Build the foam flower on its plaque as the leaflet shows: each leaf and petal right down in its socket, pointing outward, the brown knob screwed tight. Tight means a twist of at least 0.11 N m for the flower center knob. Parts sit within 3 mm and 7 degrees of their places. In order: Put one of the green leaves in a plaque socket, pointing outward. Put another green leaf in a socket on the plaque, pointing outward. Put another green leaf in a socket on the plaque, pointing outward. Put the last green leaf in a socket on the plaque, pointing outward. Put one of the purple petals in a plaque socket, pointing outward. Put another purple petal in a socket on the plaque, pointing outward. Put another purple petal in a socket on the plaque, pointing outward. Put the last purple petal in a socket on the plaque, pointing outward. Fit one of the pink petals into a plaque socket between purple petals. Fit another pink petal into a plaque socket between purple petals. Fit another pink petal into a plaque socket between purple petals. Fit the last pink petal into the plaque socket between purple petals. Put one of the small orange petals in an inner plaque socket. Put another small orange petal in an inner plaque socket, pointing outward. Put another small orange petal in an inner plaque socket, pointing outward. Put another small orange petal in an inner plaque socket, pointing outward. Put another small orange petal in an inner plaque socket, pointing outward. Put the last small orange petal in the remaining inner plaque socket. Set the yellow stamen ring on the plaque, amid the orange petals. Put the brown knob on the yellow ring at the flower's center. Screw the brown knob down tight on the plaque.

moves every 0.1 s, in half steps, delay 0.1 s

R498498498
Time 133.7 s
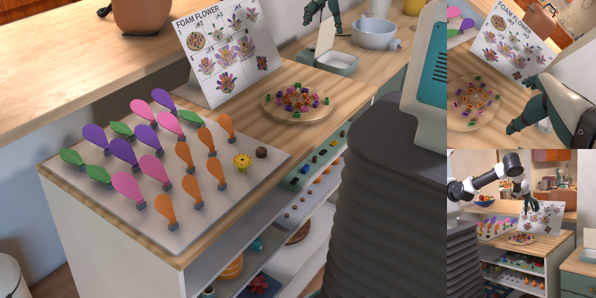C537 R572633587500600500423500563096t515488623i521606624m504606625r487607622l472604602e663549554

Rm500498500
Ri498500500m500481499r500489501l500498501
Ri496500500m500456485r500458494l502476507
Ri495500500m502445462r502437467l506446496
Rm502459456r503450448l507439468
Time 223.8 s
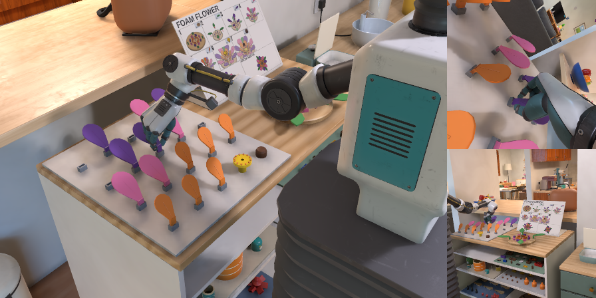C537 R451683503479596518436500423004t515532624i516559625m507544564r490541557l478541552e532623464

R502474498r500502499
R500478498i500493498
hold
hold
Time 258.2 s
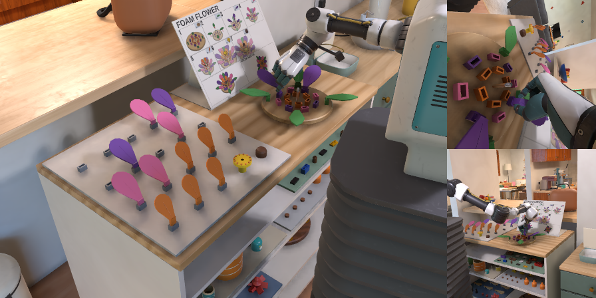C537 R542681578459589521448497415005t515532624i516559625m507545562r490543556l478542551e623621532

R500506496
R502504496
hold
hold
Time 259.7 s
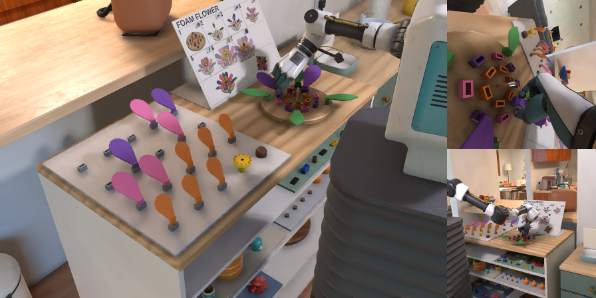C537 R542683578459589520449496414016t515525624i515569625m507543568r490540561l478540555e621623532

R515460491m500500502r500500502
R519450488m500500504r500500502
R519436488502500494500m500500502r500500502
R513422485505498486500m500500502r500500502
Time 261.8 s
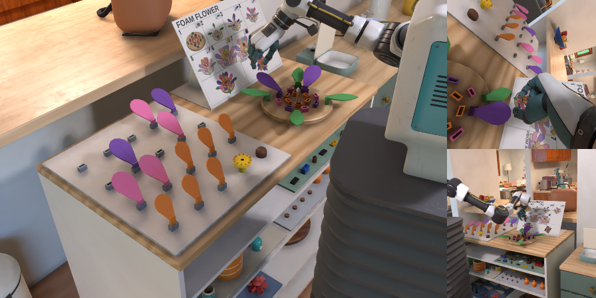C537 R525660579484594530418504443016t515525624i515569625m507543574r490540566l479539559e611625532

B502514528
B503522542
B503528554
B504533563
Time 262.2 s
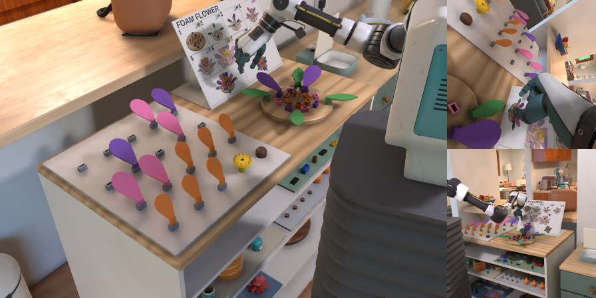C537 R511660569482594528422504437016t515525624i515569625m507543574r490540566l479539559e600625528

B504537569
B504539573
B503538574
B503536571
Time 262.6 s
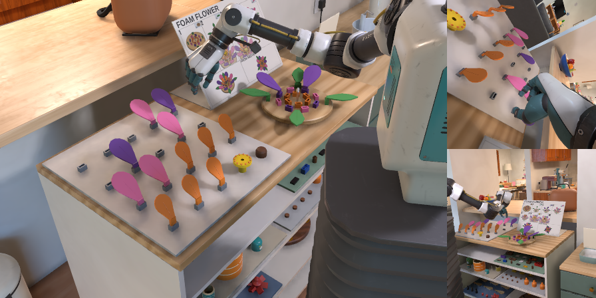C537 R475660536477594524437504423016t515525624i515569625m507543574r490540566l479539559e571625514

B503534564
B503528554
B503523544
B502515530
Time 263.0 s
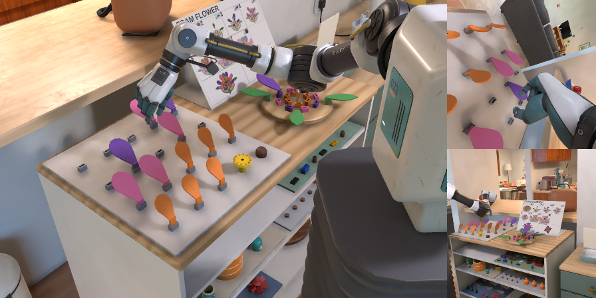C537 R448660499473594520453505412016t515525624i515569625m507543574r490540566l479539559e547625496

B501507514
hold
hold
hold
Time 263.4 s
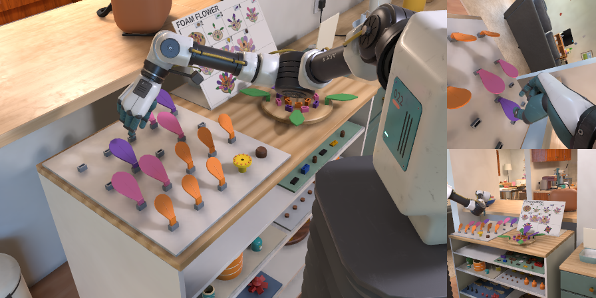C537 R442660488472594518458504410016t515525624i515569625m507543574r490540566l479539559e541625490

hold
hold
hold
hold
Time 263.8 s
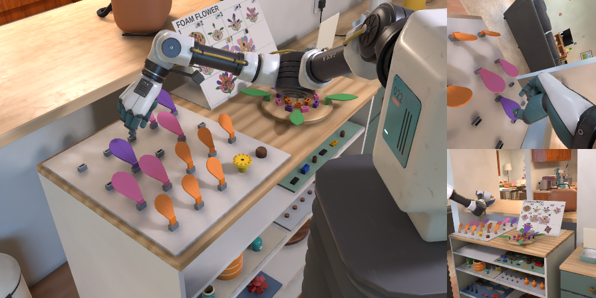C537 R442660488472594518457504410016t515525624i515569625m507543574r490540566l479539559e541625490

hold
R494490496498508500500
R487484491496518500500
R479490488494528498500
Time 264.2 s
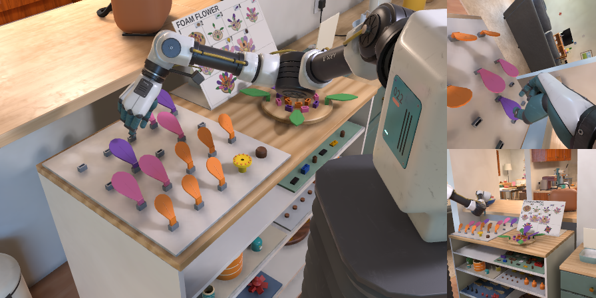C537 R442660488472594518456504410016t515525624i515569625m507543574r490540566l479539559e540625490

R475506488492530497500
R479536488492524497500
R487562493494518498500
R496572496
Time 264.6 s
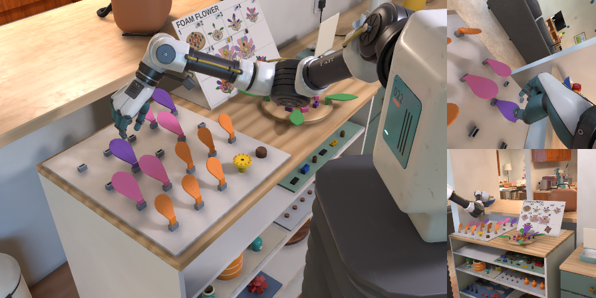C537 R437662486477596517440500420016t515525624i515569625m507543574r490540566l479539559e537629485

R502562496500504500500
R502548496
R502532496
R502516498
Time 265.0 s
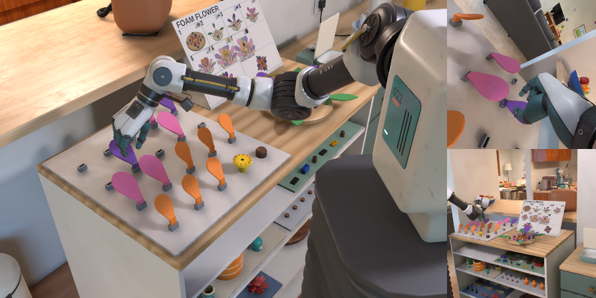C537 R436675485479596517437500423016t515525624i515569625m507543574r490540566l479539559e537634480

hold
hold
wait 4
R502494498
hold
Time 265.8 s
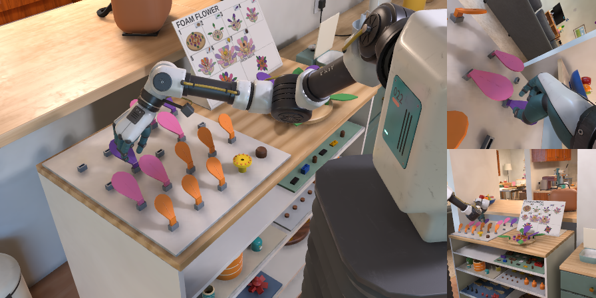C537 R436678486479596517437500422016t515525624i515569625m507543574r490540566l479539559e537635479

hold
hold
R500504500
R500512500
R500520500
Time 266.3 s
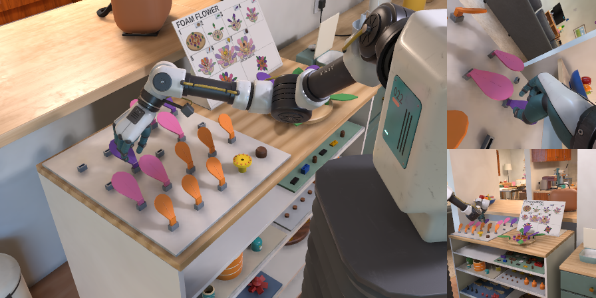C537 R436678486479596517437500422016t515525624i515569625m507543574r490540566l479539559e537635479

R500524500
R502522500
R502516500
R502508498
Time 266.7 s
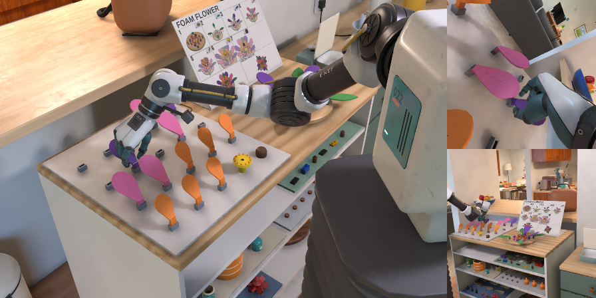C537 R436683486479596517437500422016t515525624i515569625m507543574r490540566l479539559e536636477

R502504498
hold
hold
hold
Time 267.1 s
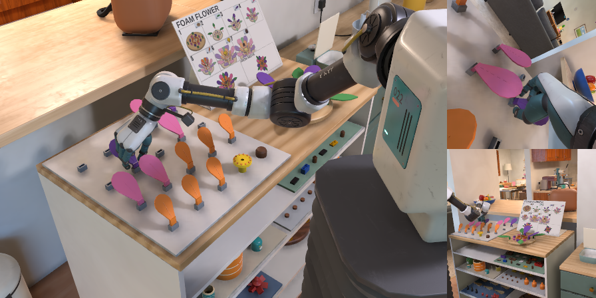C537 R436685486479596517437500422016t515525624i515569625m507543574r490540566l479539559e536636477

Rt500504500i500495500
hold
Ri500495500
Rt500503500i500495500
Ri500495500
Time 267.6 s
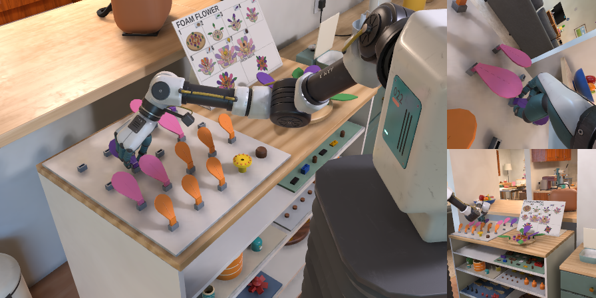C537 R436685486479596517437500422010t515529624i515563625m507543574r490540566l479539559e536636477

Rt500503500i501495500
Ri501496499
Rt500507498i501492497m500501498r500500498l500501498
Rt501510497i501490496m500500497r500500497l501500497
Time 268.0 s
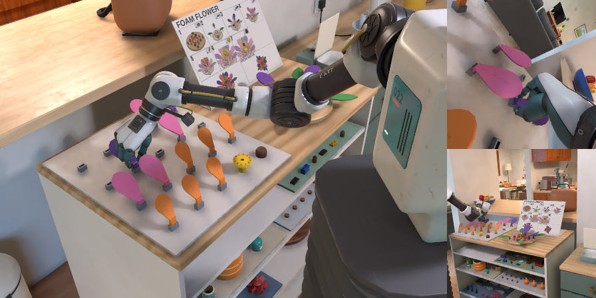C537 R436685486479596517437500422008t515529624i516561626m507543574r490540566l479539559e536636477

Rm500500497l501500497
Rt501511497i502490497m500500497r500500497l501500497
Rt501511497i502489497m500500497r500500497
R502494498t501512497m500500497l500500498
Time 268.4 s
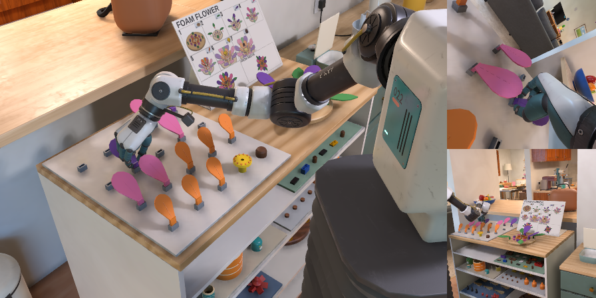C537 R436685486479596517437500422006t516531624i516559625m507544570r490540562l479539555e536636477

R502490498m500500497r500500497l500500498
R502486498i501488496m500500497l500500498
R502482498t501512497m500500497r500501497l500501498
R502478498m500500497
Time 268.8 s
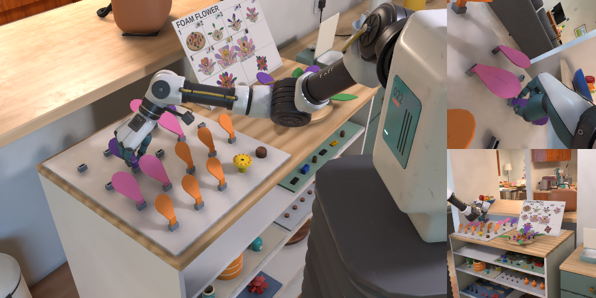C537 R436683486479596517437500422006t516531624i516559625m507544566r490540559l479539553e536636477

R502474498t501513496i502487495l500501499
R502472498m500501498r499501499l500501499
R502470498t501515496i503486495
R502464498500502500500t501511497i502490497r500501499l500501499
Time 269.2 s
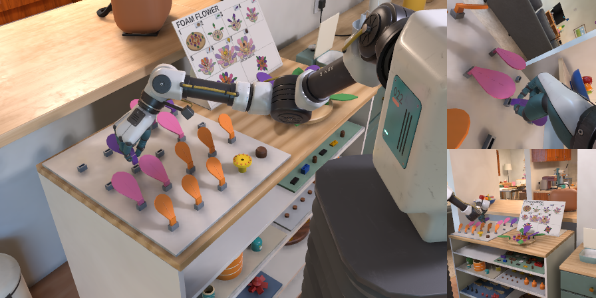C537 R436680486479596517437500422004t516532624i516558625m507544564r490541557l479541552e537635479

R502454498500504500500t500507498i501493498r500502499
R506442502498510496500
R508434505499516492500
R509434507499524490500
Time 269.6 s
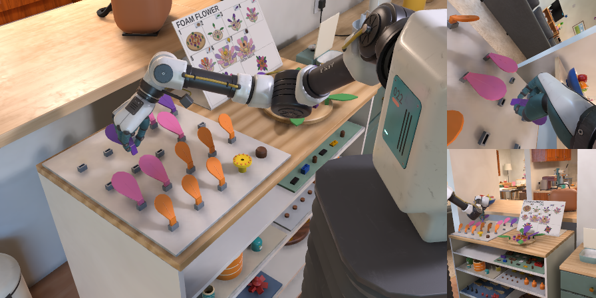C537 R437670487481597518433501425005t515532624i516559625m507545563r490543556l478542551e537633481

R511440509499532488500
R513448511497536488500
R513454513497536490500
R513458513499538492500
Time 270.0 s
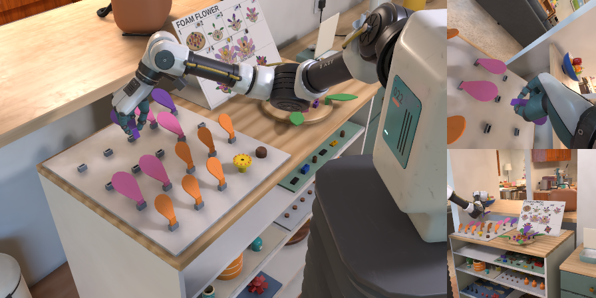C537 R439659489493598519419505442005t515532624i516559625m507545563r490543556l478542551e537630484

R513464511499538492500
R513466511499540492500
R511468513497540494500
R511470513498540496500
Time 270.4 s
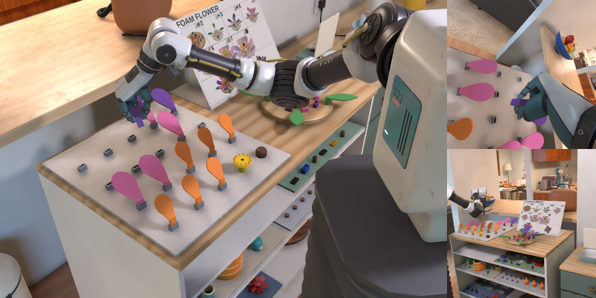C537 R442653492503598518407510465005t515532624i516559625m507545563r490543556l478542551e537629485

R513474513498538496500
R513474511498538498500
R513474511498538500500
R513474511498540500500
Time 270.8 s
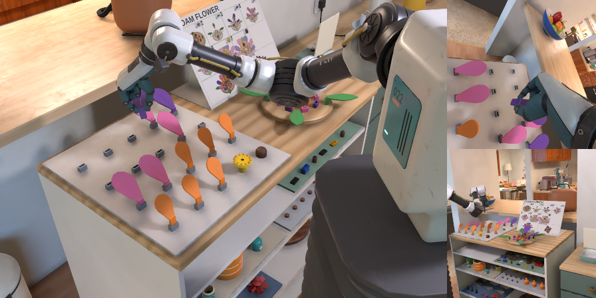C537 R444648494509598515401511488005t515532624i516559625m507545563r490543556l478542551e537628486

R513474511498540500500
R513474513498540502500t502508498i501493498
R513474513498540502500
R513476511498538504500
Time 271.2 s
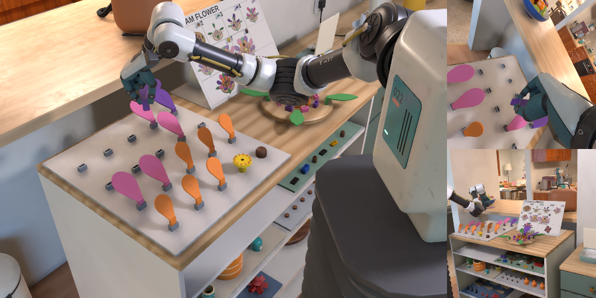C537 R447643498512599509402510518005t516532624i516559625m507545563r490543556l478542551e537627486

R511478509498538504500
R511480509500534504500
R509480507500530504500
R508484505500524504500
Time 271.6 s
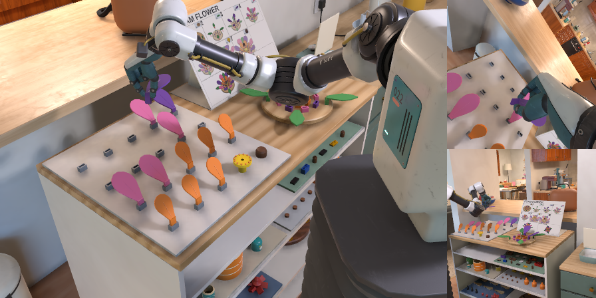C537 R449640500511599505410508542005t516532624i516559625m507545563r490543556l478542551e537627486

R506488502500520504500
R504492500
R504494500
hold
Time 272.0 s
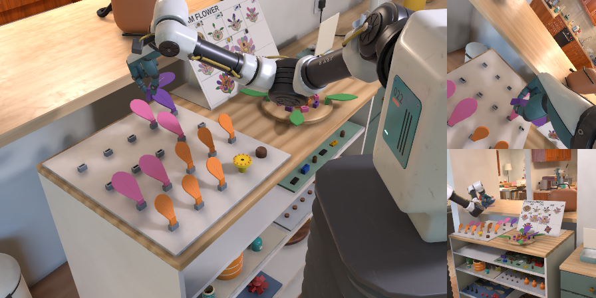C537 R449638501509599503415506552005t516532624i516559625m507545563r490543556l478542551e536628486

R502496498
hold
B500501497
B501502486
B503504472
